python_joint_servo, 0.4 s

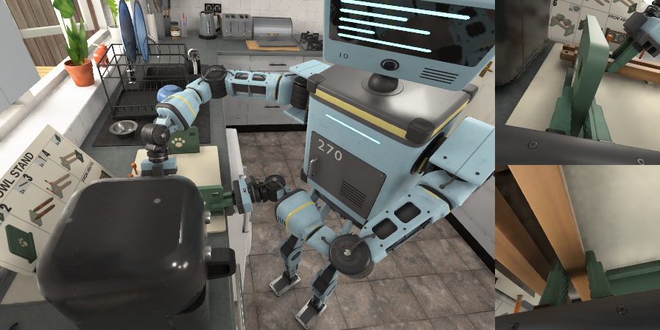R joints 99 59 -105 79 -69 55 132, 544 -370 28, 20 37 -91, -87 49 0, 22. L joints 65 -5 -97 92 -24 -70 -93, 432 -211 54, 85 -48 -21, -49 -87 0, 14. Torso joints 502. Base. Camera 724 281 708, -50 -57 -65, -78 62 5
right.servo_j([1.729, 1.022, -1.831, 1.382, -1.198, 0.966, 2.295])
right.gripper.move(0.022)
left.servo_j([1.136, -0.080, -1.688, 1.609, -0.417, -1.224, -1.623])
left.gripper.move(0.014)
torso.move(0.502)
base.move(0.000, 0.000, 0.000)

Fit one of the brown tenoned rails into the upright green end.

right.servo_j([1.787, 1.132, -1.808, 1.438, -1.193, 1.055, 2.264])
right.gripper.move(0.000)
left.servo_j([1.136, -0.080, -1.689, 1.607, -0.418, -1.224, -1.623])
left.gripper.move(0.000)
